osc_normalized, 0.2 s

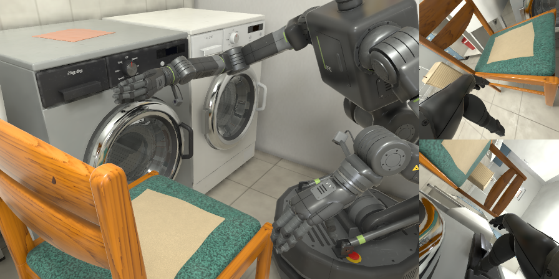R 771 -83 735, 100 1 -6, -1 100 -3, 96, tips 15 -12 123, 21 106 124, 4 106 125, -13 107 122, -28 104 102. L 383 420 591, 0 0 -100, -100 0 0, 96, tips 15 12 123, 21 -106 124, 4 -106 125, -13 -107 122, -28 -104 102. Camera 644 896 1065, -13 -88 -46, -99 14 1

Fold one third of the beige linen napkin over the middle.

[0.005, 0.062, -0.379, 0.198, 0.556, -0.159, -1.00, 0.000, 0.000, 0.000, 0.000, 0.000, 0.000, 0.000, 0.000, 0.000, 0.000, 0.000, 0.000, 0.000, 0.000, 0.000, 0.000, 0.000, 0.000, 0.000, 0.000, 0.000, -1.00, 0.000, 0.000, 0.000, 0.000, 0.000, 0.000, 0.000, 0.000, 0.000, 0.000, 0.000, 0.000, 0.000, 0.000, 0.000]
